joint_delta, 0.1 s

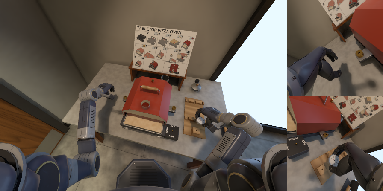R joints -3 0 45 116 31 -93 -50, 365 -329 172, 0 0 -100, 96 26 0, 38, tips 15 21 124, 24 73 125, 6 74 125, -10 42 56, -22 41 51. L joints 18 16 -9 87 19 -56 -22, 578 232 143, 21 -4 -98, -96 17 -21, 39, tips 15 -20 124, 24 -74 125, 6 -74 125, -10 -41 66, -21 -39 59. Torso joints 650. Base. Head 0 53. Camera 106 0 763, 60 0 -80, 0 -100 0

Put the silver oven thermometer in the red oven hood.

R473571467526441442562485t503530491i498485497m500485495r500500500l501499501 L500500500500500500500499t500500500i500500500m500501500r500500499l500500500 E500500
